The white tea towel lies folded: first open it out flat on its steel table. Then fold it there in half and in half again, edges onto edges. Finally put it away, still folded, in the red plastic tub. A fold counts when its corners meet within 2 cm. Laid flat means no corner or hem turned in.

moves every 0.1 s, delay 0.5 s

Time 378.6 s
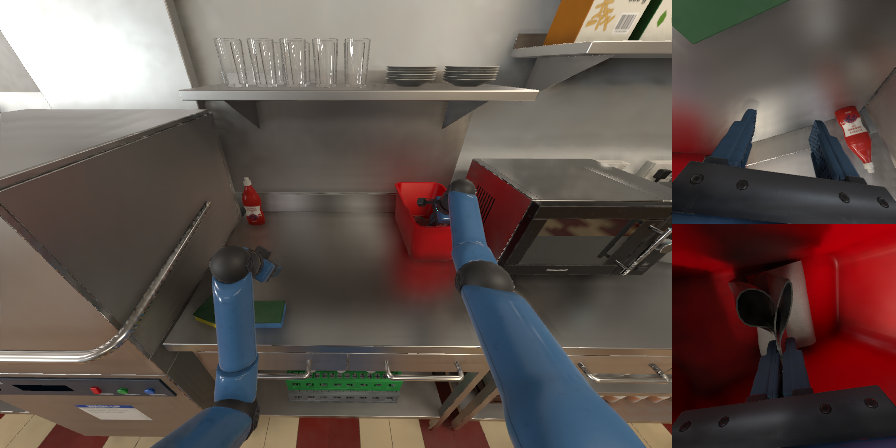C535 R593628433501586551500449586007e573591327 L447623372502572570414466537061e445649289

R498492491494500500500
R498493489494500500500
R498495489494500500500
R499497494
hold
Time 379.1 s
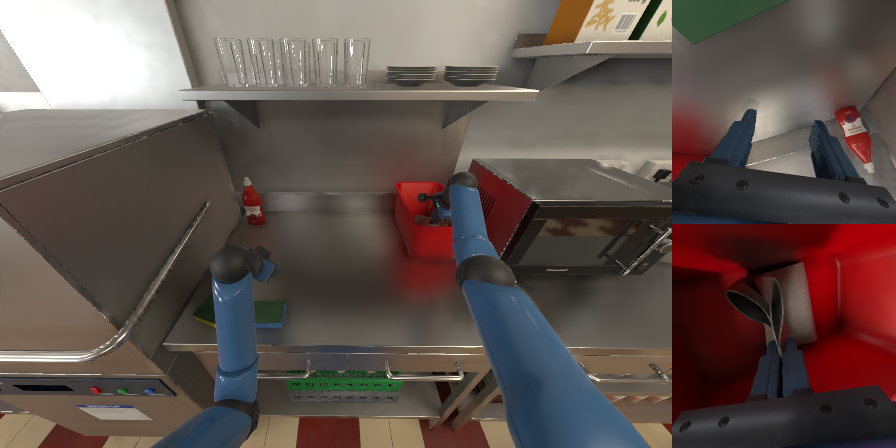C535 R592624430501589546500454589007e573588328 L447623372502572570414466537061e445649289

R500499499
hold
hold
hold
hold
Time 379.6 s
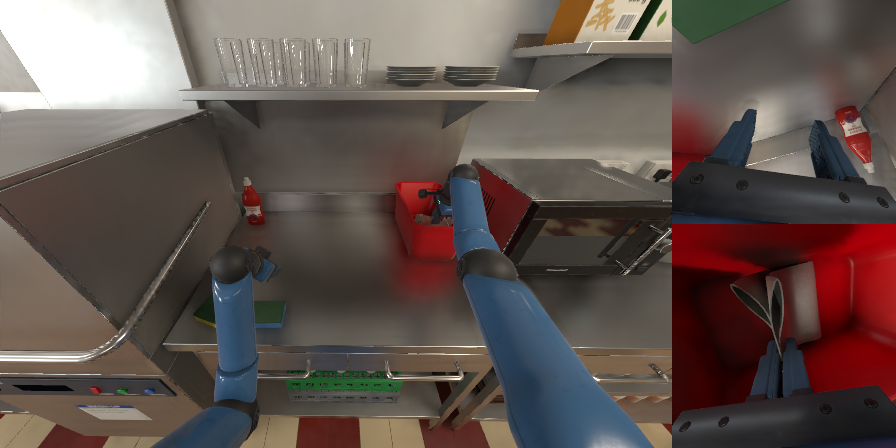C535 R591621426501593538500462593007e573584328 L447623372502572570414466537061e445649289

R500490503507500500500
R500479506515500500500
R499475507518500500500
R499474507518500500500
R499474507518500500500
R499474507518500501500
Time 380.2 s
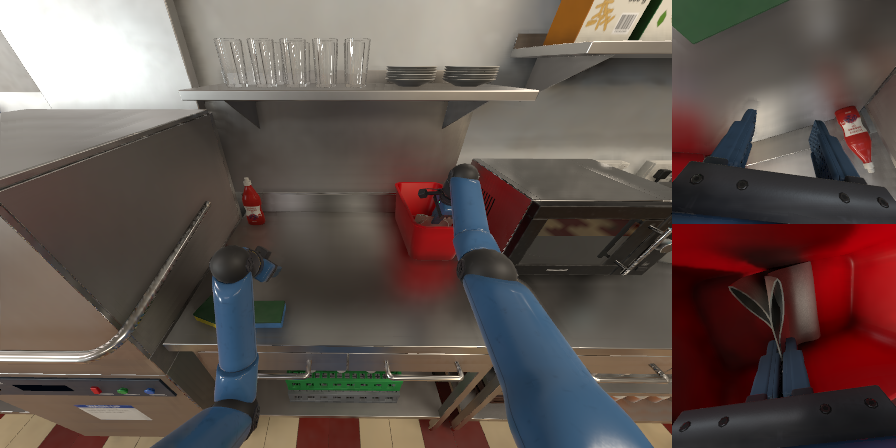C535 R591620426501592539500461592007e573585328 L447623372502572570414466537061e445649289

R499474507518500500500
R499475507519500500500
R499479507519500500500
R500483507519500500500
R499491507518500500500
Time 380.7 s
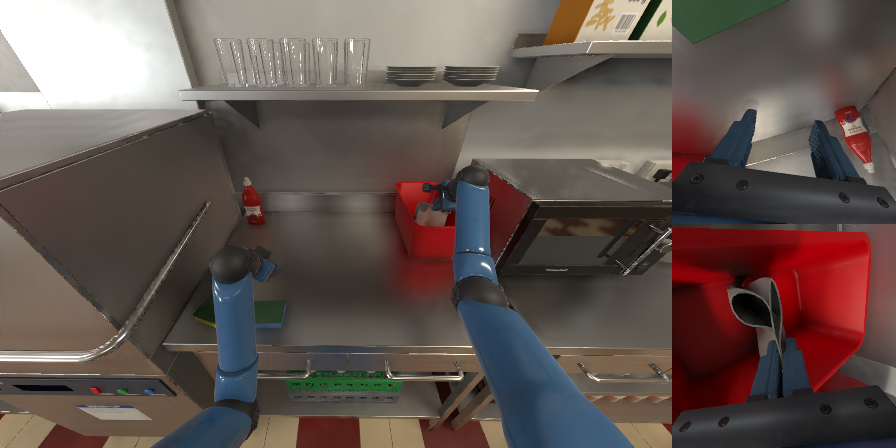C535 R591606430501574567500433574007e573601324 L447623372502572570414466537061e445649289

R499497510517499500500
R499500525511500500500
R500501541504500500500
R499500542
R500500533
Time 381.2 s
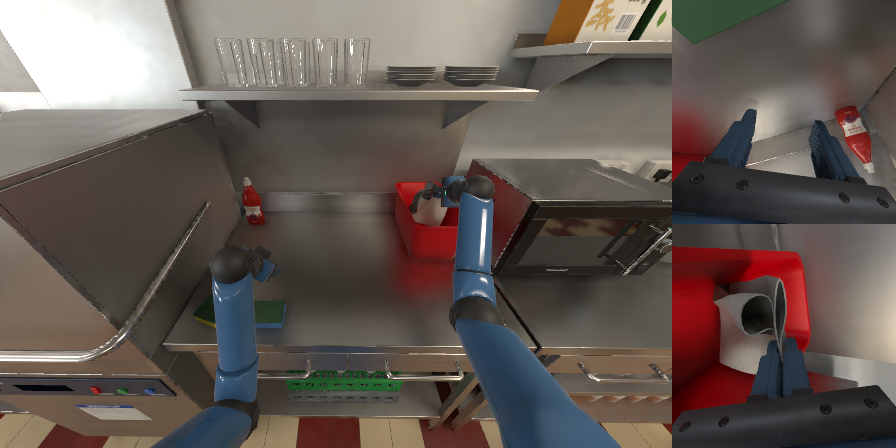C535 R591595434501547589500411547007e573611319 L447623372502572570414466537061e445649289

R500500528
R500500524
R499505513
R499515502
R500532496498500500500
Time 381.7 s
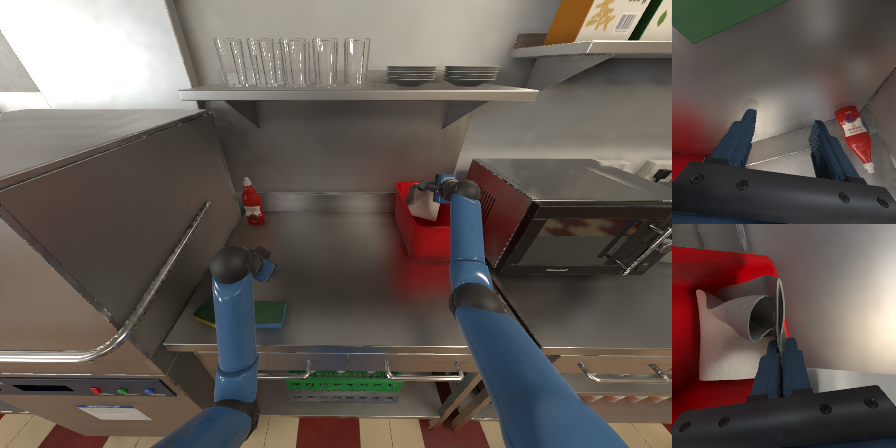C535 R591595451501535594500406535007e572605322 L447623372502572570414466537061e445649288

R501543493495500500500
R501541490491500500500
R501533486486500500500
R500528483484500500500
R500525481484500500500
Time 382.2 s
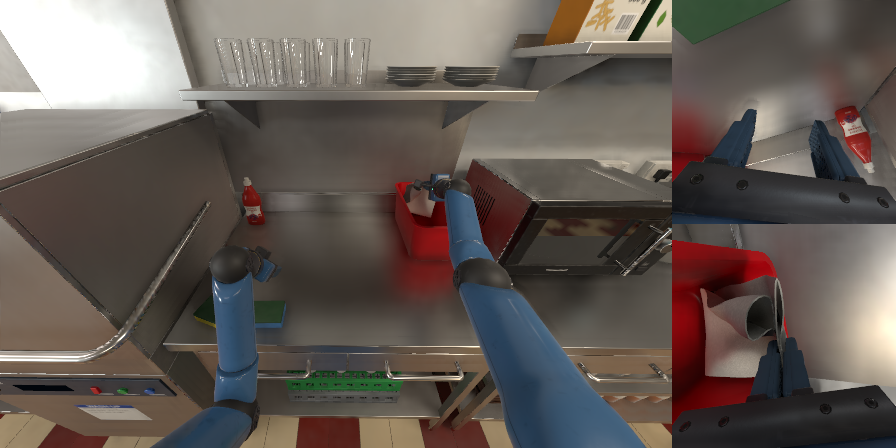C535 R591600459501535594500406535007e572590327 L447623372502572570414466537061e445649289

R501522480483500500500
R502519478482500500500
R501515476481500500500
R501513474481500500500
R500510475483500500500
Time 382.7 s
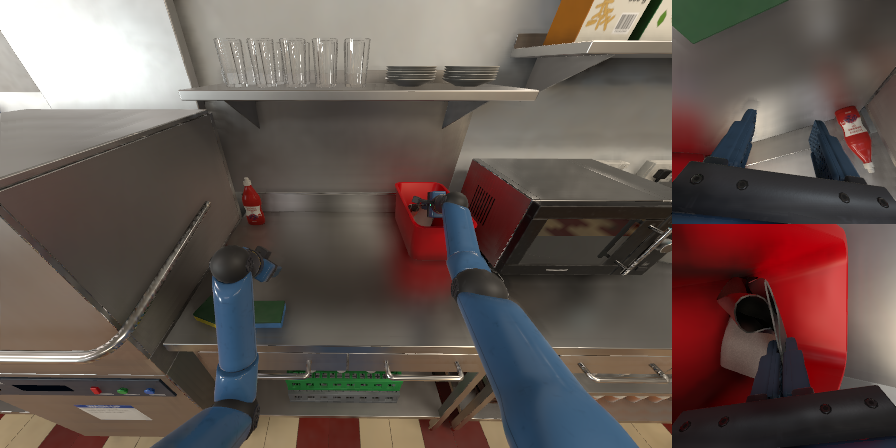C535 R591621452501555583500417555007e572596326 L447623372502572570414466537061e445649289

R501507477486500500500
R501505481489500500500
R501503486493500500500
R500501493496500500500
hold
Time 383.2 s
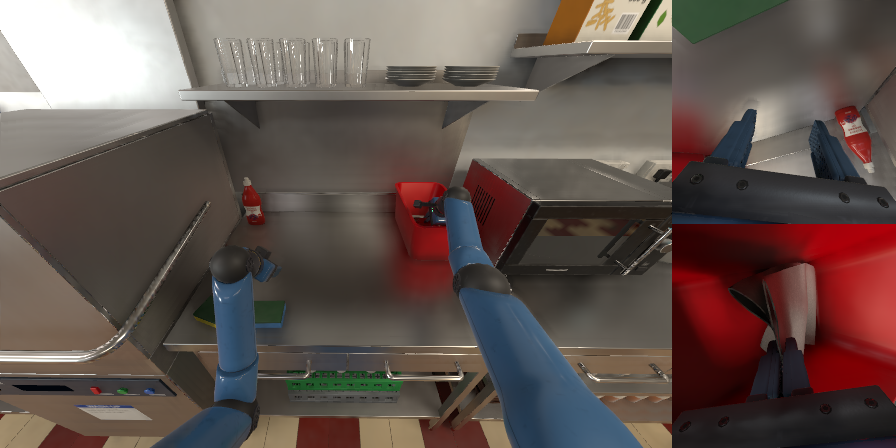C535 R592630439501580560500440580007e572593326 L447623372502572570414466537061e445649289

hold
hold
hold
hold
hold
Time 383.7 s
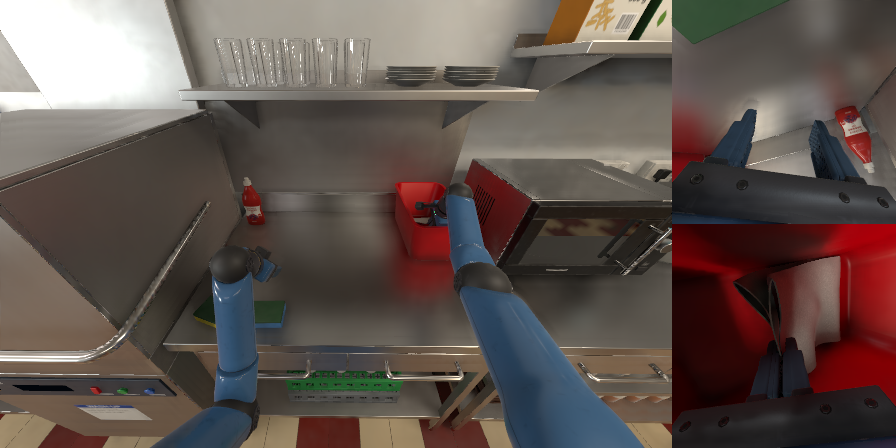C535 R592632432501588548500452588007e573592327 L447623372502572570414466537061e445649289

R500500499500500500540
R500500499500500500540
R500499500500500500540
R500499500500500500540
R500500499500500500540
R500500499500500500531
hold
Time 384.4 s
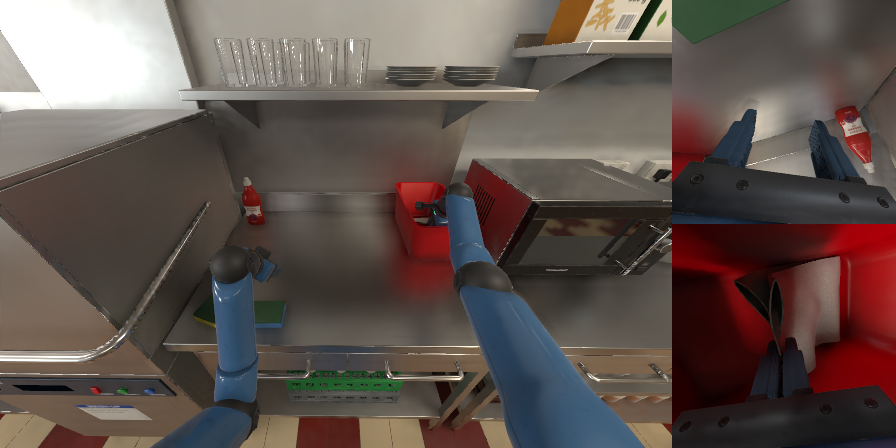C535 R592632432501588548500452588007e573592327 L447623372502572570414466537061e445649289

hold
hold
hold
R500498500500500500514
R501490501501500500500
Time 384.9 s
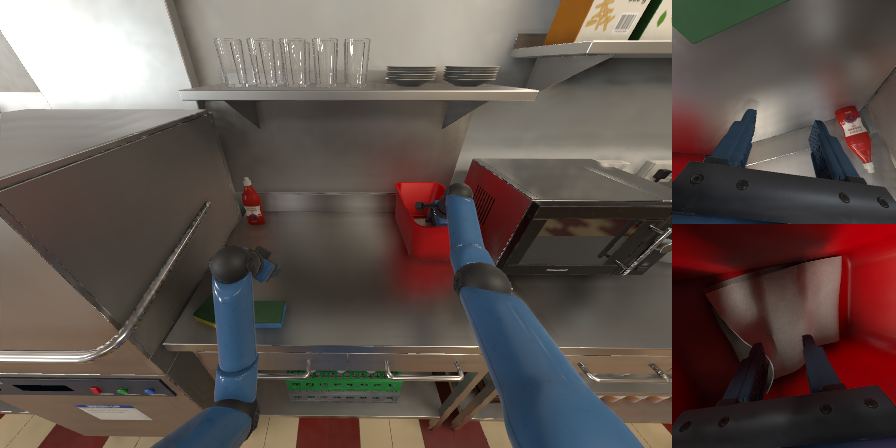C535 R592632432501588548500452588047e573593326 L447623372502572570414466537061e445649289

R502480502502500500519
R503467501
R504458500500500500514
R504452497
R504450494
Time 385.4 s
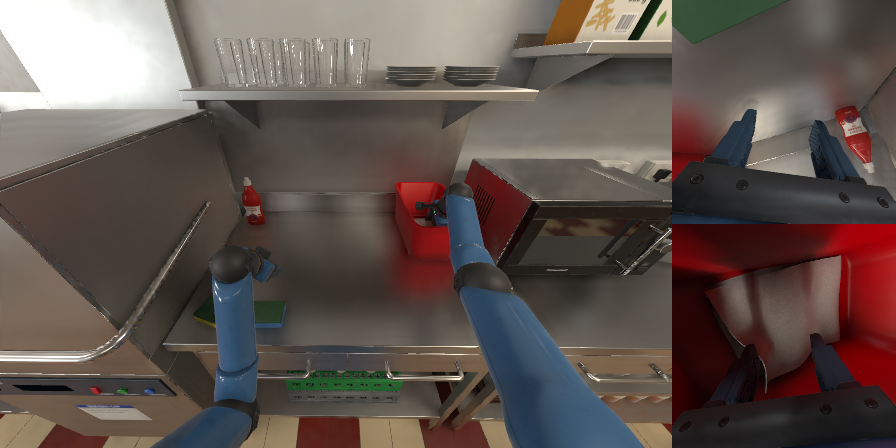C535 R592632432501588548500452588066e573592327 L447623372502572570414466537061e445649289

R504452490498500500500
R503455487496500500500
R501462484494500500500
R500471483494500500500
R500484489
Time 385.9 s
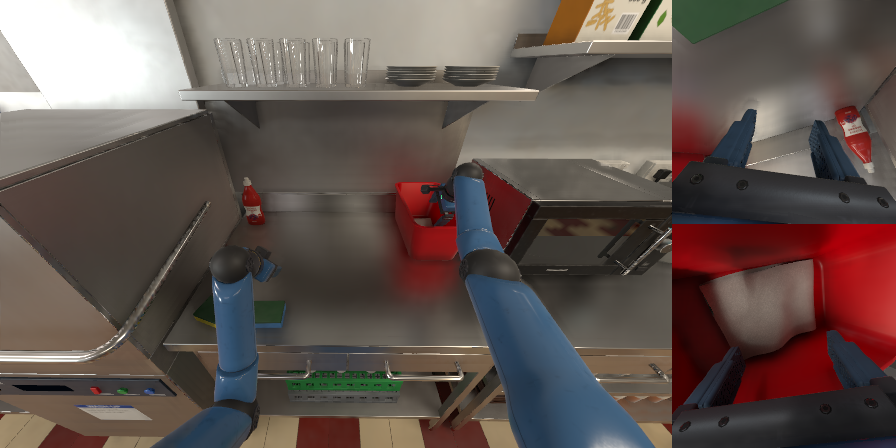C535 R594613432501587550500450587094e574583328 L447623372502572570414466537061e445649289

R500495496
R500500499499500500500
hold
R499500500
hold
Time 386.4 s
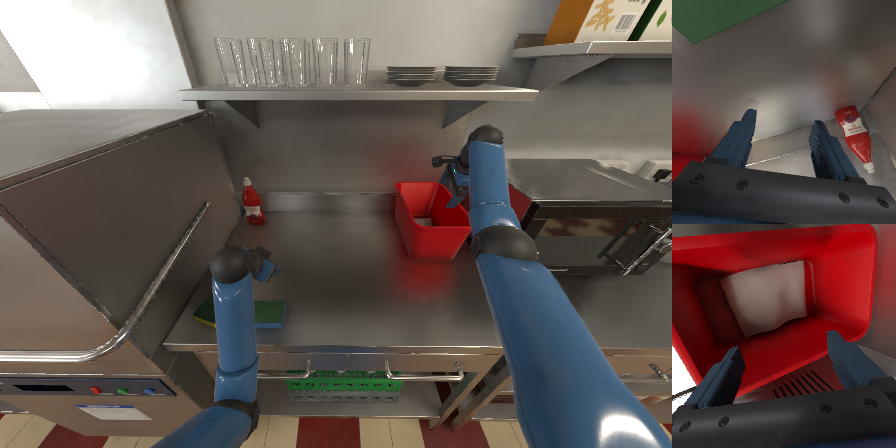C535 R595591425501590543500457590094e575570329 L447623372502572570414466537061e445649289

hold
R502504488501500503500
R504510475501500506500
R505513469501500507500
R505513467501500507500
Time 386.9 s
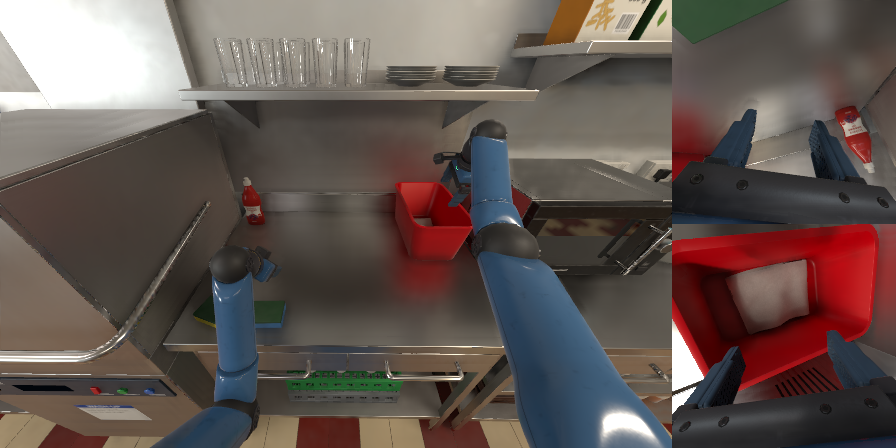C535 R595590423501591542500458591094e575569329 L447623372502572570414466537061e445649289

R504513466505500505500
R504512467510500504500
R504513466512499504500
R505513467512499504500
R503509478508499503500
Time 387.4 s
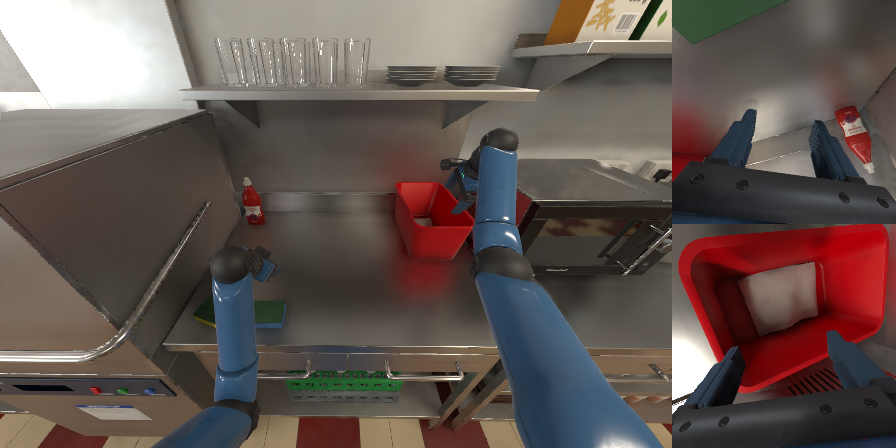C535 R596593415495590543503457590094e579585326 L447623372502572570414466537061e445649289

R501503491
R499500499500500500500
hold
hold
R501495506
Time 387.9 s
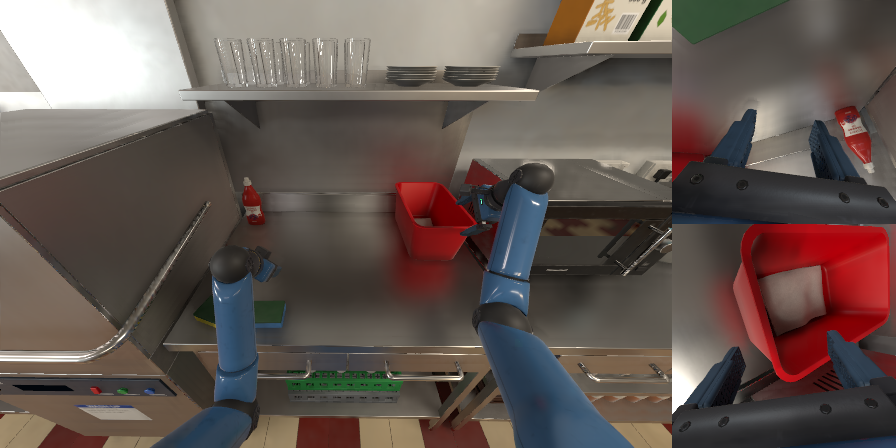C535 R598600397488580559507441581094e584613314 L447623372502572570414466537061e445649289

R501488514
R500485519
R499486519
R499491513
R500496504
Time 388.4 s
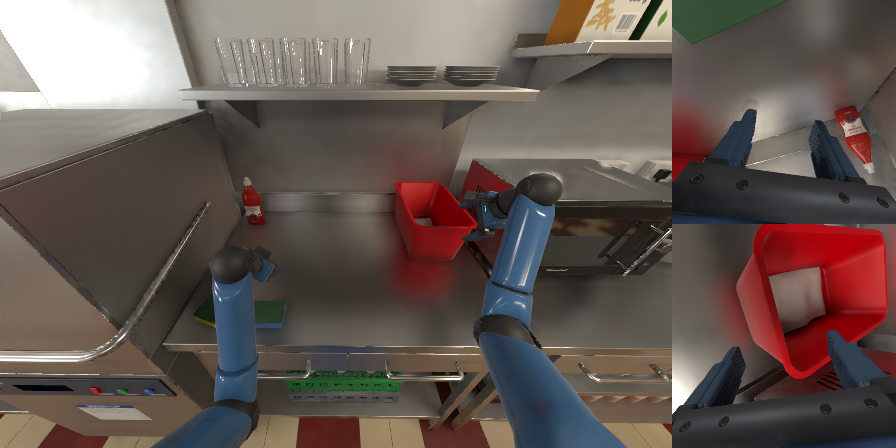C535 R598601394487578561507440579094e585616312 L447623372502572570414466537061e445649289

hold
hold
hold
hold
hold
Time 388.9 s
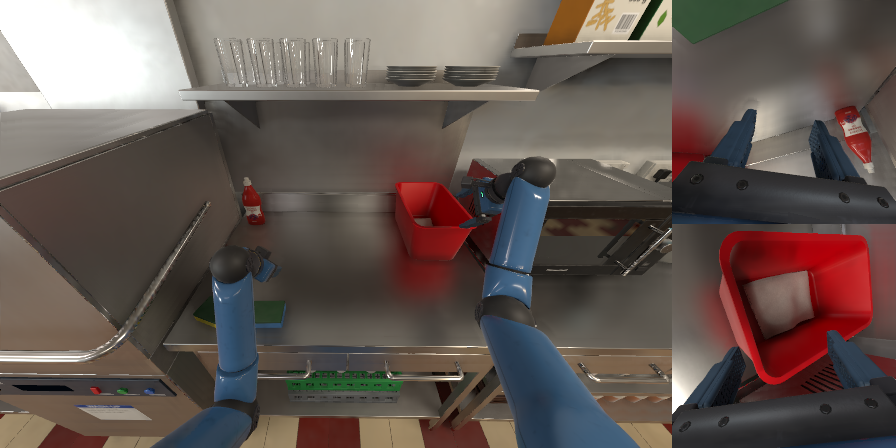C535 R598595403487579560507440580094e585607317 L447623372502572570414466537061e445649289

R501500500
hold
hold
R500499500
hold
R498497495501500500500
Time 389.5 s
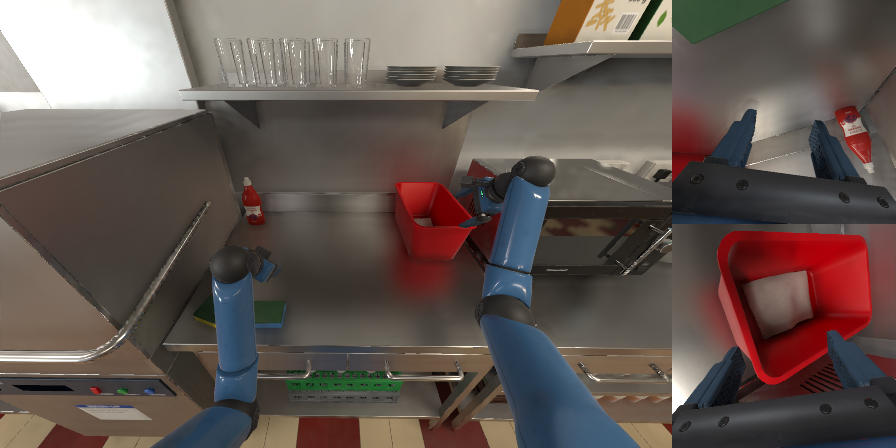C535 R599595403487578561507440579094e585607317 L447623372502572570414466537061e445649289

R495490484503500499500
R492485475507500498500
R490483471511500497500
R490483471514500496500
R490483472514499496500
R491486477511499497500 L500500500
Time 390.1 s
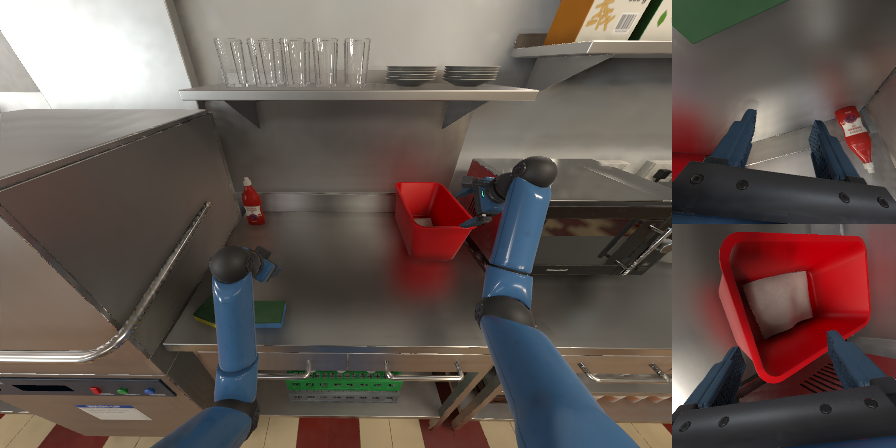C535 R598594401487578562507439579094e585607317 L447623372502572570414466537061e445649289

R495493488
R499498497501500500500
hold
hold
R500500500
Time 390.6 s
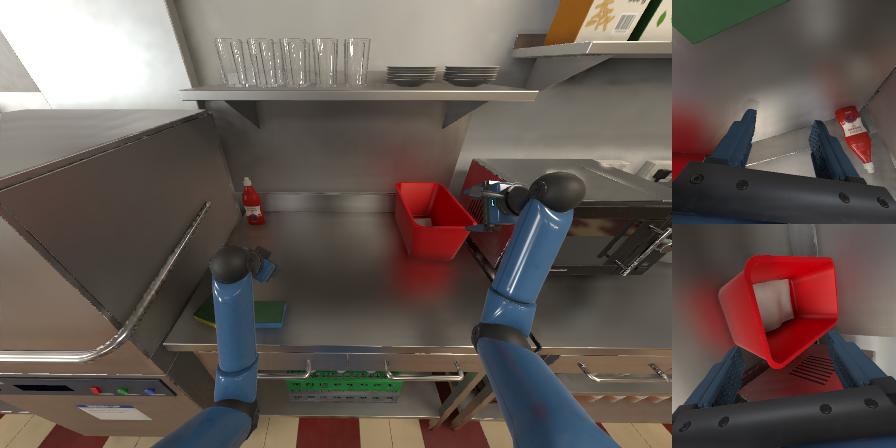C535 R593584386492562578502422563094e584619311 L447623372502572570414466537061e445649289

hold
hold
hold
hold
hold
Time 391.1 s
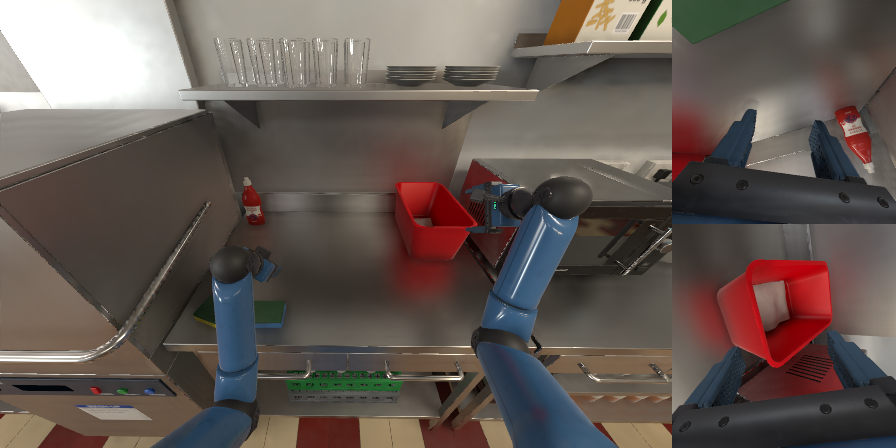C535 R592583385492560579502421561094e584621309 L447623372502572570414466537061e445649289

hold
hold
hold
hold
hold
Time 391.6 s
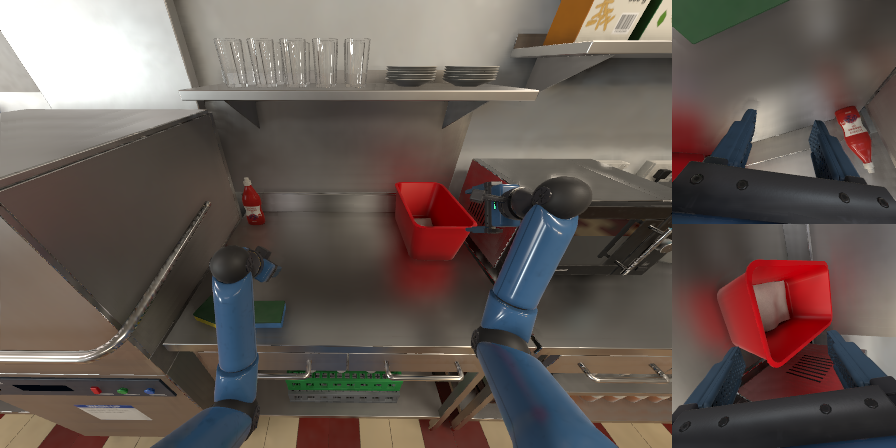C535 R592583385492560579502421561094e584621309 L447623372502572570414466537061e445649289

done
